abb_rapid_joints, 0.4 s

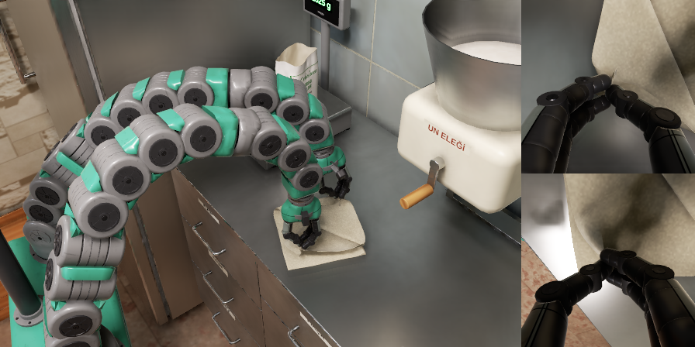R joints 1 9 -8 21 14 23 11, 609 -146 952, 0 0 -100, 98 -19 0, 0, tips 0 -4 145, 12 0 147, -12 4 147. L joints -32 16 8 12 -11 23 21, 754 -55 979, 24 -9 -97, -97 -1 -24, 0, tips 0 6 147, 12 -5 148, -12 -4 148. Camera 243 -952 1966, 24 71 -66, 92 -38 -6
T_ROB_R: MoveAbsJ [1.1,9.4,-7.6,20.9,14.3,22.7,11.5], vmax, fine, tool0;
T_ROB_R: g_MoveTo 0.0;
T_ROB_R: Set_thumb [0.0,-3.7,145.3];
T_ROB_R: Set_index [11.5,0.3,146.9];
T_ROB_R: Set_middle [-11.5,3.9,146.8];
T_ROB_L: MoveAbsJ [-32.0,15.6,7.7,11.7,-10.9,23.5,21.4], vmax, fine, tool0;
T_ROB_L: g_MoveTo 0.0;
T_ROB_L: Set_thumb [0.0,5.9,146.9];
T_ROB_L: Set_index [11.5,-5.1,147.9];
T_ROB_L: Set_middle [-11.5,-3.8,147.5];

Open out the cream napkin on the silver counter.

T_ROB_R: MoveAbsJ [1.1,9.4,-7.6,20.7,14.3,22.9,11.6], vmax, fine, tool0;
T_ROB_R: Set_thumb [0.0,2.7,142.7];
T_ROB_R: Set_index [11.5,-5.1,144.8];
T_ROB_R: Set_middle [-11.5,-2.8,144.5];
T_ROB_L: g_MoveTo 0.6;
T_ROB_L: Set_thumb [0.0,-4.4,142.4];
T_ROB_L: Set_index [11.5,3.3,144.3];
T_ROB_L: Set_middle [-11.5,4.5,143.9];
